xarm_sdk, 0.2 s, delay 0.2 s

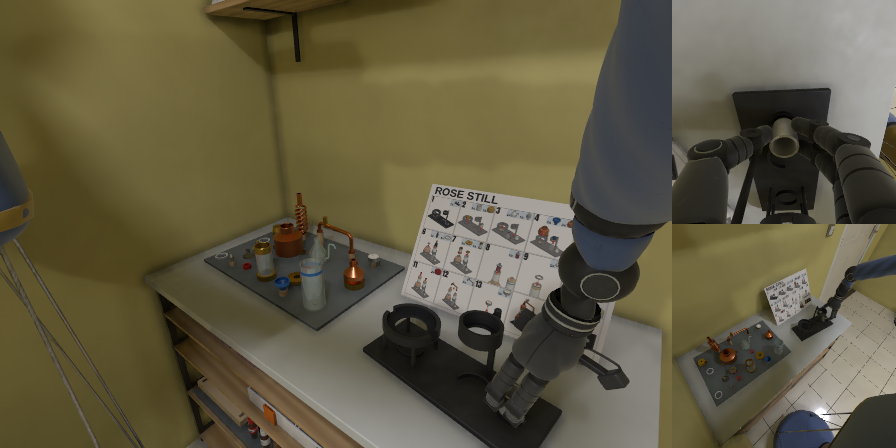R 579 -678 53, 4 21 -98, -96 26 2, 24, tips 0 -25 176, 15 18 178, -15 24 177. Base. Camera 102 -747 535, 68 62 -38, 65 -75 -5
arm.set_servo_cartesian([578.9, -677.8, 52.7, 178.9, 12.4, -105.5])
arm.set_gripper_position(135)
arm.move_thumb(0.0, -25.4, 176.1)
arm.move_index(15.2, 18.3, 177.8)
arm.move_middle(-15.2, 24.2, 177.3)
base.move(0.0, 0.0, 0.0)

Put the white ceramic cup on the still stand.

arm.set_servo_cartesian([579.3, -680.1, 53.6, 178.8, 12.4, -105.5])
arm.set_gripper_position(53)
arm.move_thumb(0.0, -15.3, 172.8)
arm.move_index(15.2, 14.3, 175.8)
arm.move_middle(-15.2, 12.6, 173.6)
base.move(-0.1, 0.1, 0.0)
